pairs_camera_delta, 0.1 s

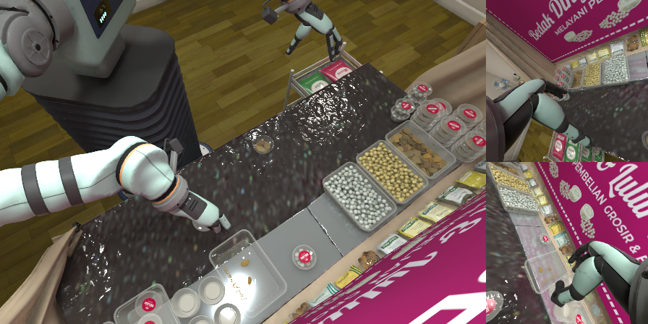R -67 120 574, 1 47 88, 87 43 -24, 25, tips 13 13 91, 13 65 92, 5 37 63. L 155 -246 653, 0 47 88, -98 -16 9, 81, tips 13 10 103, 18 -89 104, 3 -89 105. Camera 775, 0 -48 -88

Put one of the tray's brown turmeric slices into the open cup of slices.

R: position x=+20 y=+27 z=+26 rotation rx=-0.1 ry=+4.6 rz=+7.2 grip=-12 thumb thumb_x=+1 thumb_y=+11 thumb_z=-1 index index_x=+0 index_y=-5 index_z=+0 middle middle_x=+0 middle_y=+0 middle_z=+0 | L: position x=+0 y=-2 z=+1 rotation rx=-0.1 ry=+0.0 rz=+0.0
